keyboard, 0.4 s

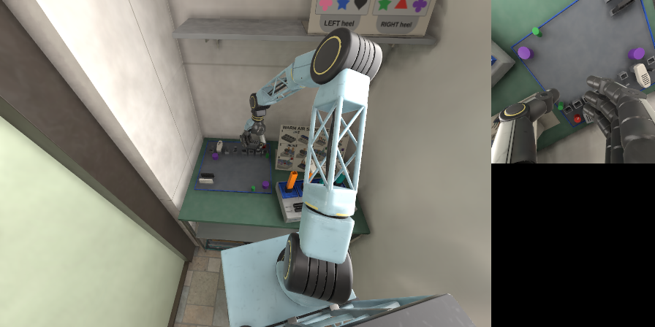R 43 738 758, -10 99 -6, -79 -5 61, 46, tips 0 -37 176, 30 32 178, 0 32 178, -30 32 178. Base. Camera 952, 0 77 64, 100 0 0

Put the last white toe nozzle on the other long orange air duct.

> a87 f36 w54 i2 q14 l1 index 0 1 0 middle 0 1 0 ring 0 1 0
